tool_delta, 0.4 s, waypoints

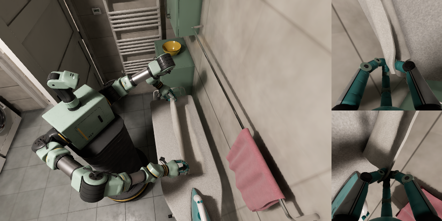R 72 990 325, 75 59 30, 59 -80 9, 0, tips 0 -6 148, 0 9 146, -9 4 148. L 23 991 838, 66 70 -28, -75 65 -13, 0, tips 0 8 147, 5 -7 147, -6 -6 148. Camera 2005, -4 80 60, 100 4 0

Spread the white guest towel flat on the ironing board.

R500444494506500500539t500529479i474477473m535480468 L498557504499499500540t500471480i468522470m534523467
